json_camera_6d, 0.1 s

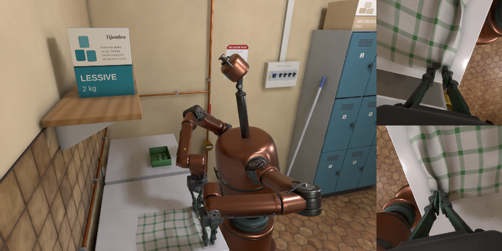R 44 429 1200, 0 94 33, -97 7 -23, 2. L 92 509 1017, -1 90 44, 97 -10 22, 18. Camera 890, 0 -92 -39
{"right": {"position": [0.044, 0.429, 1.200], "rotation": [0.238, 0.320, -0.917, -0.971, 0.074, -0.226], "gripper": 0.002}, "left": {"position": [0.092, 0.509, 1.017], "rotation": [-0.237, -0.426, 0.873, 0.971, -0.098, 0.216], "gripper": 0.018}}

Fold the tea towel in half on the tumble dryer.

{"right": {"position": [0.044, 0.429, 1.199], "rotation": [0.239, 0.320, -0.917, -0.971, 0.075, -0.227], "gripper": 0.000}, "left": {"position": [0.087, 0.512, 1.018], "rotation": [-0.238, -0.428, 0.872, 0.971, -0.094, 0.219], "gripper": 0.014}}
